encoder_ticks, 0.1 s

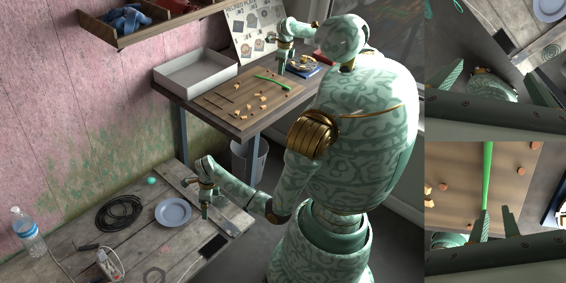R joints 82 65 -62 105 128 -125 68, 494 -368 904, 0 0 -100, 22 -97 0, 25. L joints 14 6 4 103 54 -131 73, 422 292 630, 0 0 -100, 47 -88 0, 110. Torso joints 229. Base. Camera -139 991 1746, 46 -60 -66, -80 -61 0
2979,2789,1341,3237,3502,623,2819,25,2209,2115,2092,3215,2660,554,2882,110,229,0,0,2048

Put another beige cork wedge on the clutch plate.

3002,2689,1318,3241,3507,593,2791,25,2209,2116,2092,3215,2661,554,2882,110,229,0,0,2048
